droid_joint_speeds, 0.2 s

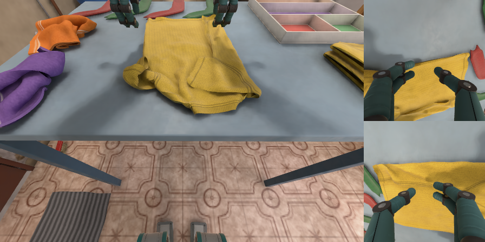R joints 104 33 -109 64 -74 56 45, 616 -100 77, 23 1 -97, -97 -7 -23, 35, tips 0 -26 145, 12 26 147, -12 25 146. L joints 105 37 -113 68 -73 52 42, 612 131 78, 23 -1 -97, 97 -11 23, 39, tips 0 29 146, 12 -27 147, -12 -28 147. Torso joints 484. Base. Head 0 56. Camera 179 0 208, 56 0 -83, 0 -100 0

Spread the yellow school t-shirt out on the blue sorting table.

[0.07, 0.11, 0.09, 0.25, 0.06, 0.17, -0.45, 0.72, 0.000, 0.000, 0.000, 0.000, 0.000, 0.000, 0.000, 0.000, 0.000, 0.06, 0.18, 0.13, 0.23, 0.10, 0.22, -0.62, 0.68, 0.000, 0.000, 0.000, 0.000, 0.000, 0.000, 0.000, 0.000, 0.000, 0.000, 0.000, 0.000, 0.00, 0.00, 0.00]
